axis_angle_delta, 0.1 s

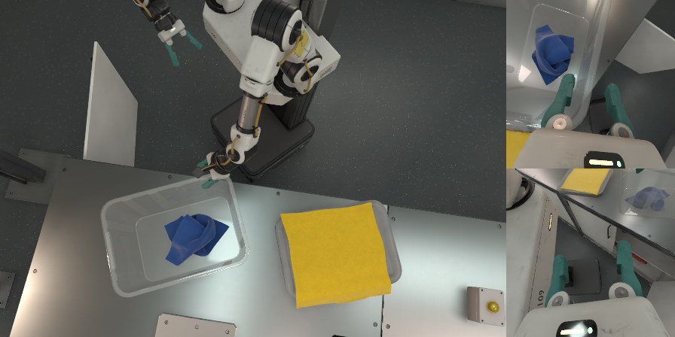R 282 -60 327, -6 83 -56, 100 9 3, 72. L 448 259 257, 56 -21 -80, -35 -93 0, 45. Camera 499 538 1296, -17 -20 -97, -80 59 2

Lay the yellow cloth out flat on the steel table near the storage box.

right position: 0.1 0.0 0.0
left position: 0.1 0.0 -2.1; rotation: -0.40 -0.92 0.00 2.0; gripper: 3.4
